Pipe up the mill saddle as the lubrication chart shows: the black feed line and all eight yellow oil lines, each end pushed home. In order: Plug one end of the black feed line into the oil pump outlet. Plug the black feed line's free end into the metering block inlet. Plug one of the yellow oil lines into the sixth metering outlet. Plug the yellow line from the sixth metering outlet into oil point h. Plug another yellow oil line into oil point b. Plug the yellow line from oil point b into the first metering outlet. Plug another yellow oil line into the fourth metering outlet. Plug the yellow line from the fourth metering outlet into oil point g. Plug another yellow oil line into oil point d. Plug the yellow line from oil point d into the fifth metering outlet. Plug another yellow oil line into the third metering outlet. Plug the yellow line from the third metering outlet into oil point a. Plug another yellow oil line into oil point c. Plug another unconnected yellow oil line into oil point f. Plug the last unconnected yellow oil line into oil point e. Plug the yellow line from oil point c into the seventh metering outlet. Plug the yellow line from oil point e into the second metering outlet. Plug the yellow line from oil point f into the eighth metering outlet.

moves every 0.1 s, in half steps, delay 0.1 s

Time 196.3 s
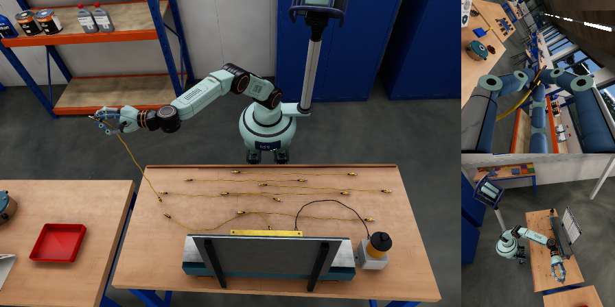C551 R361684442400497506507450586010t500486646i510505645m488508646e479700503

hold
hold
hold
hold
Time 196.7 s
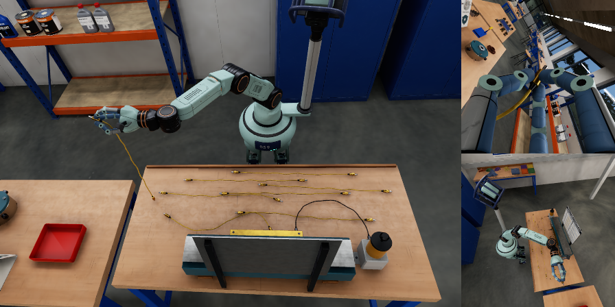C551 R361684442400497506507450586010t500486647i510505645m488508646e479700503

hold
hold
hold
hold
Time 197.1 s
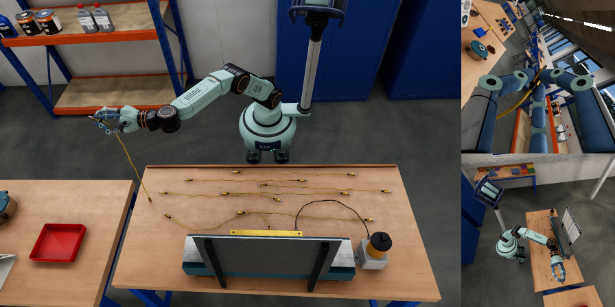C551 R361684442400497506507450586010t500486647i510505645m488508646e479700503

hold
hold
hold
hold
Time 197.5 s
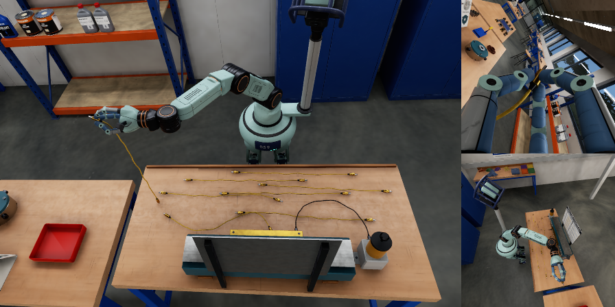C551 R361684442400497506507450586010t500486647i510505645m488508646e479700503

hold
Rt500503498i499501500m503497498
hold
hold
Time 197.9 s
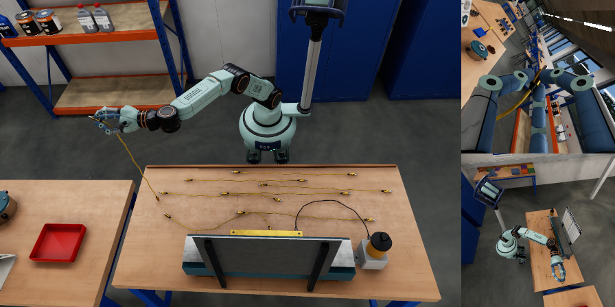C551 R361684442400497506507450586010t500486646i510505645m488508646e479700503

hold
hold
hold
hold
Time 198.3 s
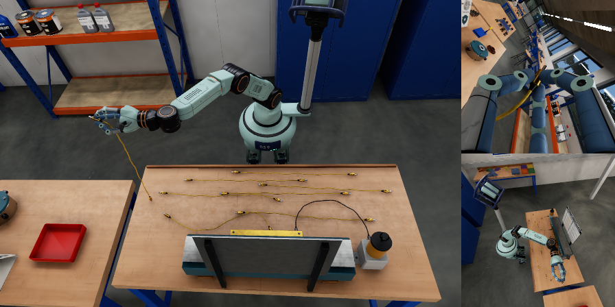C551 R361684442400497506507450586010t500486646i509505645m488508646e479700503

hold
hold
hold
hold
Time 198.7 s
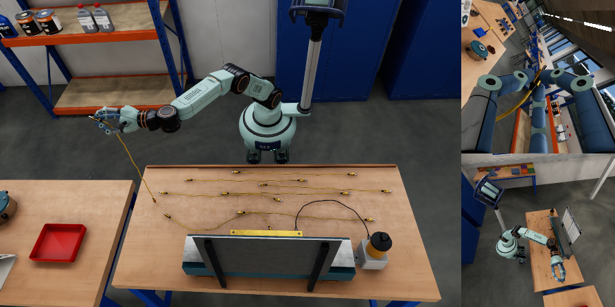C551 R361684442400497506507450586010t500486646i509505645m488508646e479700503

hold
hold
hold
hold
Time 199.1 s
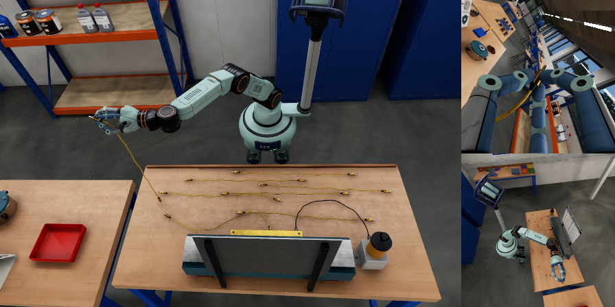C551 R361684442400497506507450586010t500486646i509505645m488508646e479700503

hold
hold
hold
Ri499499499
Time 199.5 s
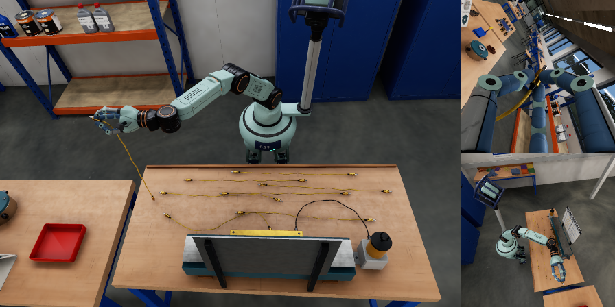C551 R361684442400497506507450586010t500486646i509505645m488508646e479700503

hold
hold
hold
hold
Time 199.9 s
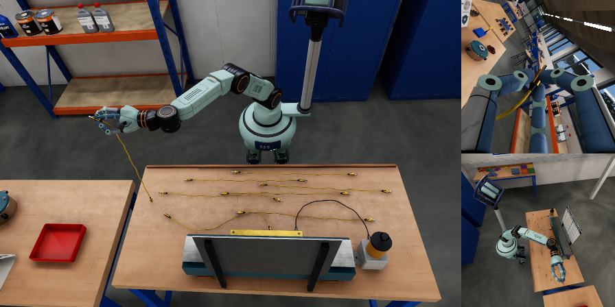C551 R361684442400497506507450586010t500486646i509505645m488508646e479700503

hold
hold
hold
hold
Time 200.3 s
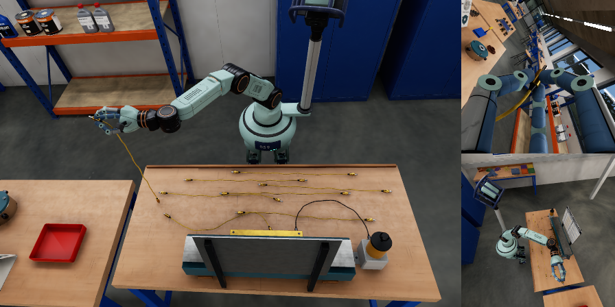C551 R361684442400497506507450586010t500486646i509505645m488508646e479700503

hold
hold
hold
hold
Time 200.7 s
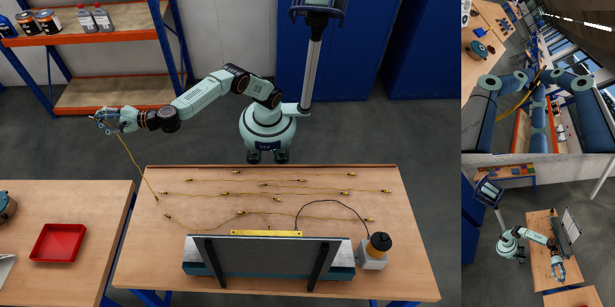C551 R361684442400497506507450586010t500486646i509505645m488508646e479700503

hold
hold
hold
hold
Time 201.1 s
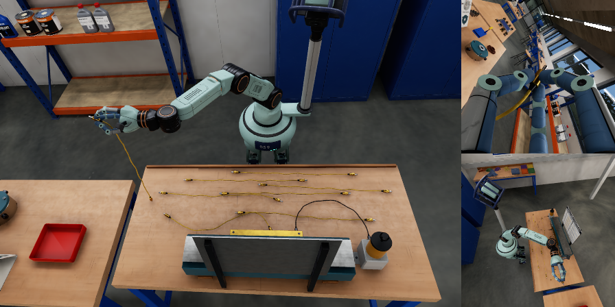C551 R361684442400497506507450586010t500486646i509505645m488508646e479700503

hold
R510512498499500498500
R521526499499500496500
R536542500499500492500
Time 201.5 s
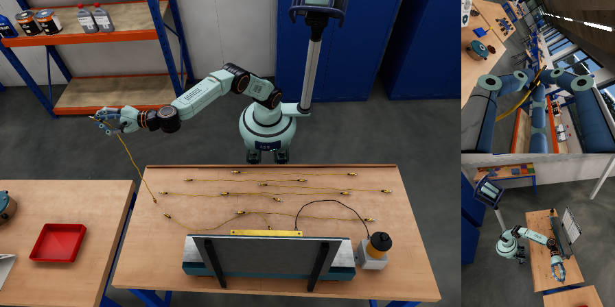C551 R362685441400497506507450586010t500486646i509505645m488508646e480699504

R546554498500500489500
R552556496500500489500i499500500m503496498
R552554496498502490500t501504499m504495498
R554554497498502488500t501504498i498499499m505495497
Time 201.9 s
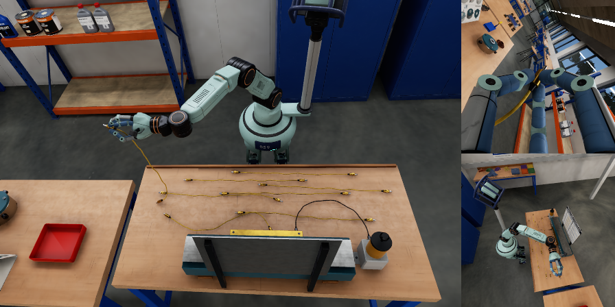C551 R371696441400503506503450586010t500486646i509505645m488508646e486694507

R556556496500500487500i497499499
R556554495500500489500
R556556495500502489500i498499499
R556560496498502488500
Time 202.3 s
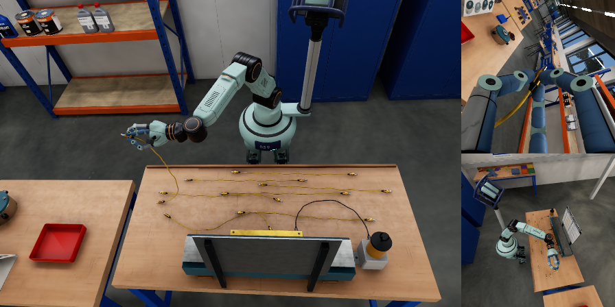C551 R384708440401511506499450587009t500487646i509505645m488507646e493691509

R556562496498500488500
R556560495500500489500
R553558493500500489500
R553556493500502487500
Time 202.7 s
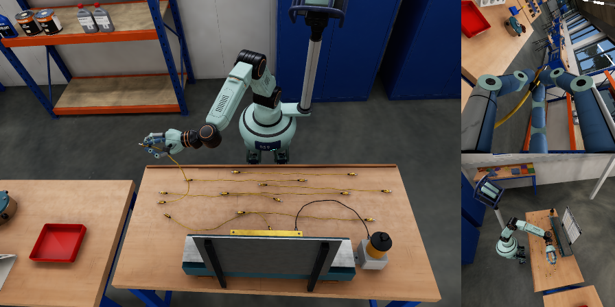C551 R396722439402518506496451587009t500486646i509505645m488507646e498689510

R556554495500502487500
R560554495500500489500
R560554495498500490500
R556556495498500490500
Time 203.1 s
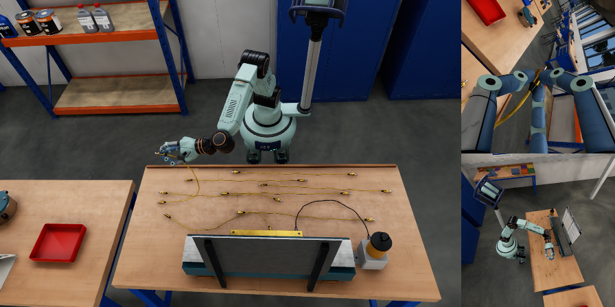C551 R408734438404526506492451587009t500486646i509505645m488507646e501688509

R556558495500500487500
R557558492500496487500
R559556491500490489500
R559554493501484491500
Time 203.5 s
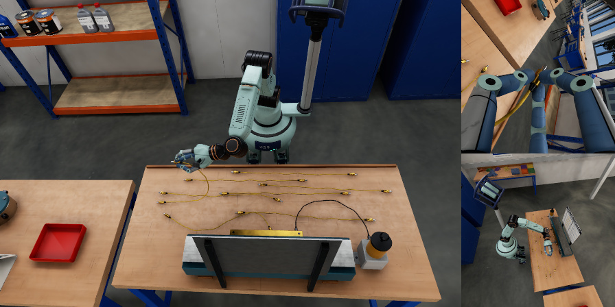C551 R421747436406534504487453587009t500486646i509505645m488507646e505688508

R562552494502478489500
R559552491502476489500
R558554489502476489500
R557556488502474489500i499500500
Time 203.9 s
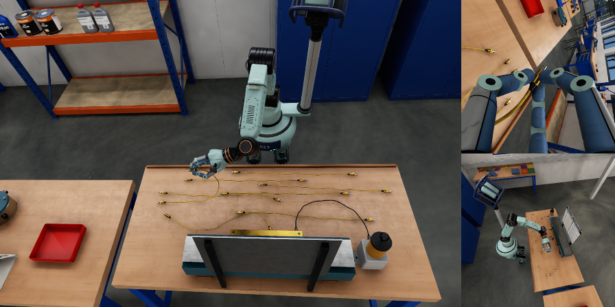C551 R434759434409540491471453584009t500487646i509505644m488507646e508686511

R558556489500474489500i499499499
R555554493500476489500
R550550492502476489500i498499499
R545542488502472493500
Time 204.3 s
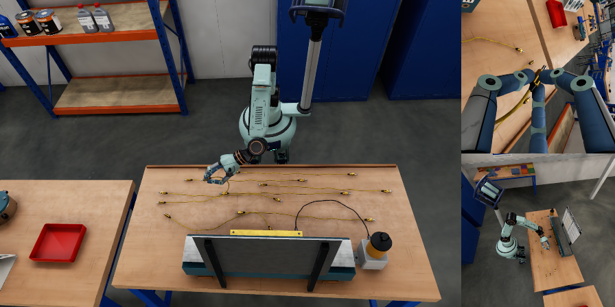C551 R447771432415547475452455576009t500486646i509504644m488507646e511685513

R538532486501470497500
R532526488499468498500i499500500
R528522490499466498500i499499499
R528522490499466498500i498499499
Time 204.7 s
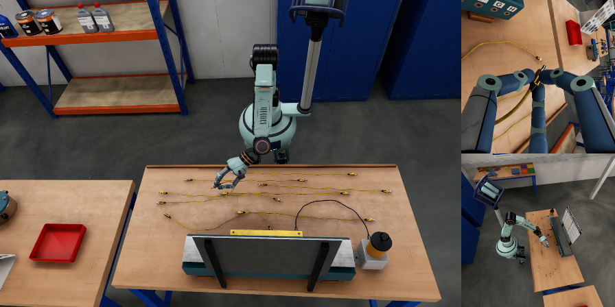C551 R456779428424550457436456563009t500487646i509505645m488507646e512684514

R526522488500468500500i499499500
R526522488500468500500
R526520488500468500500
R527520488500468500500t500503499m503496498
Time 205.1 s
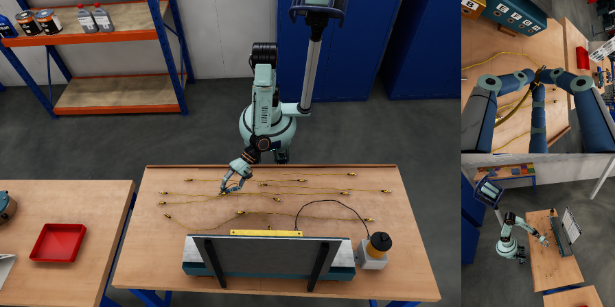C551 R462784425437550440422456545009t500487646i509504645m488507646e511684515

R528522490499468498500m504496497
R530522489499468498500m503496498
R530522489500468500500m504496497
R529522487500468500500t501505498i498499499m505496497
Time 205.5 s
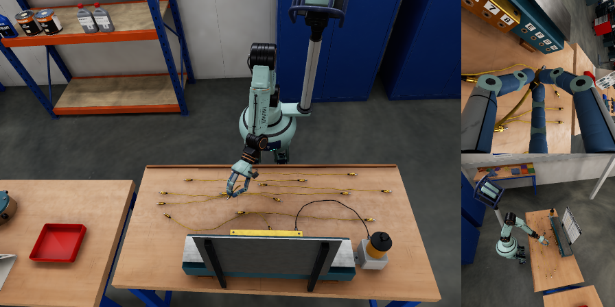C551 R469788423453550427414457526009t500486646i509504645m488507646e510684515

R529524487500468500500
R532534478500468500500
R535542468498470501500
R535554462496472499500t501504498m504496498
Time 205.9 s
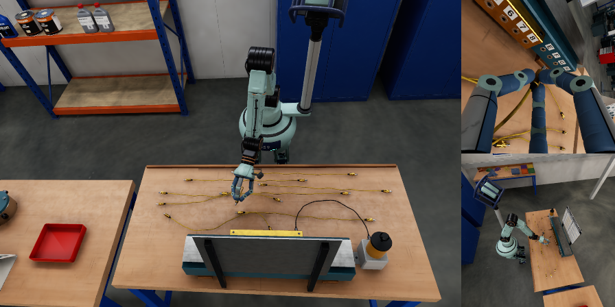C551 R476794419471550418410456505009t500487646i509504645m489507646e507687510

R530556466496476499500m504495497
R520538478498484501500t501504498
Rt501504498
Ri499500499m503496498
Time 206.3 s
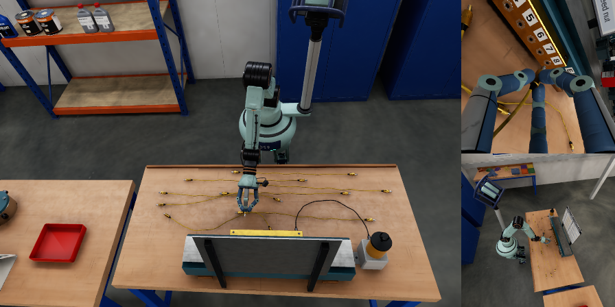C551 R483805412485548414411456491009t500487646i509504645m489507646e503695499

Rt501503499m502497499
hold
hold
hold
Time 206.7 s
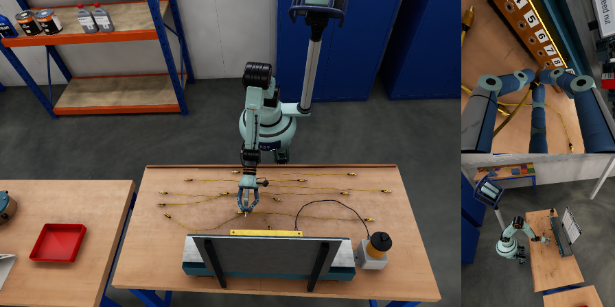C551 R483805412486548413411456490009t500486646i509505645m488508646e503695499

R499500498
hold
hold
Ri500500501m503496498
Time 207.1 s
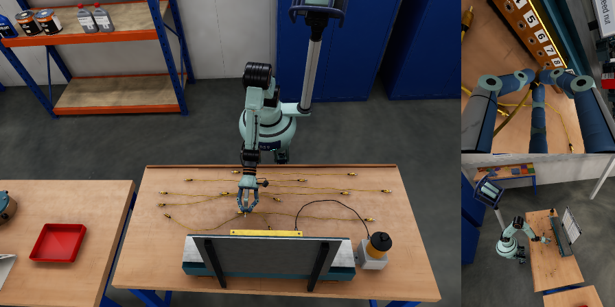C551 R483805412486548413411456490009t500486646i509505644m488508646e503695499

hold
R507510491498494501500
R519532472496484499500
R522544460497484499500
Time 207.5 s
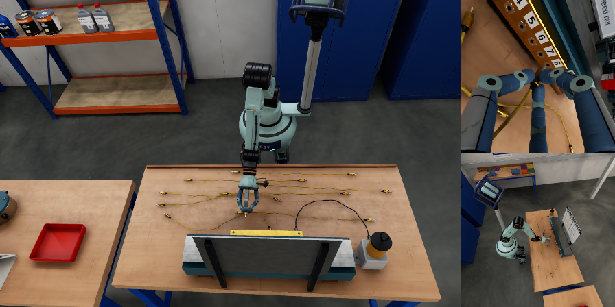C551 R484805411487547413411456489010t500486646i509505645m488507646e503696498

R515540458498490501500i499499499
R508528463t501504498i498499498m504496498
R502516471t501505498i497498498m506495497
R501506485t500504498i499500499m504496498
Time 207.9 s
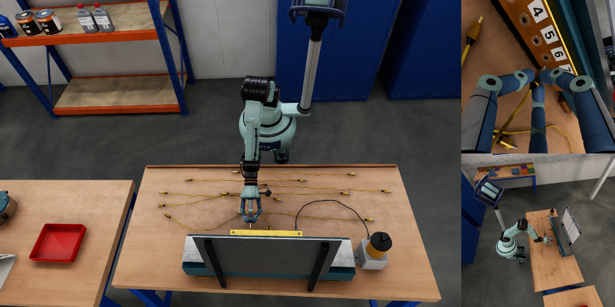C551 R487814402494546411412455483009t500487646i509504645m488507646e501704489

R501502496i499500500
hold
R500500500
hold
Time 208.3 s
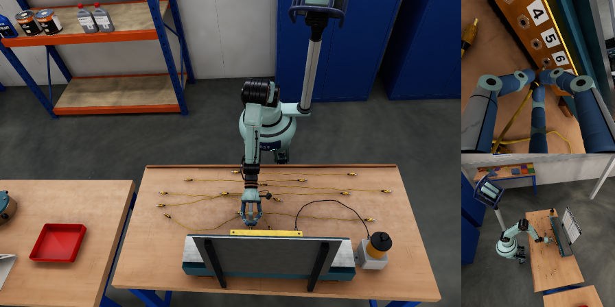C551 R487815400494546411412455483009t500487646i509505645m488507646e501705487

R499500498498498501500
R501502496496496499500
R499502492496498499500
R498500490
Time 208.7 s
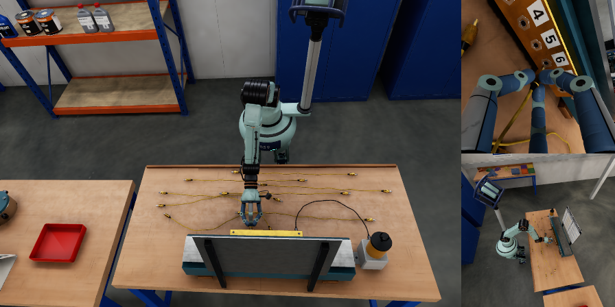C551 R487815400495545411412455482009t500487646i509505645m488507646e500706487

R499500492498500501500
R500500494
R500500494
R501500496
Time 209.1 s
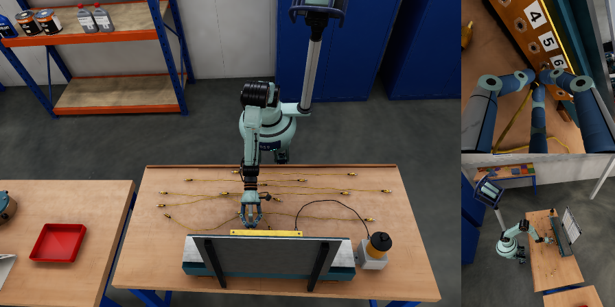C551 R487815398495543410413455483009t500487646i509505645m488507646e500707486

R501500496
hold
hold
R501500496t500504498i498499499m506495497
R500500494t501507497i495497497m509494495
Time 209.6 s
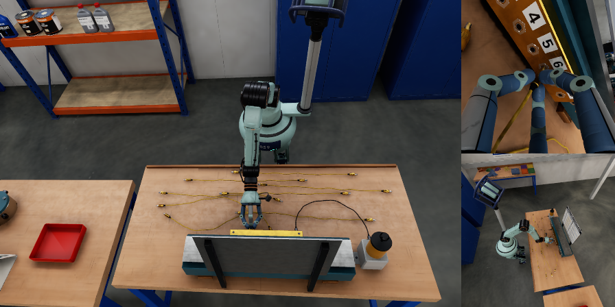C551 R487815397495543410413455483009t500487646i509505645m488507646e500708486

R499500492i494497497m510493495
R498500490t501509496i493496496m511493494
R500500489i493496496m512492493
R501502491t501510495i492496495m513491492
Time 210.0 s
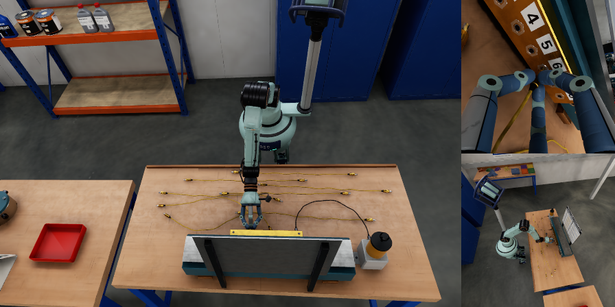C551 R487815396495543410413455483007t500487646i508504644m489507646e500708485

R499502492
Ri493496496
hold
hold
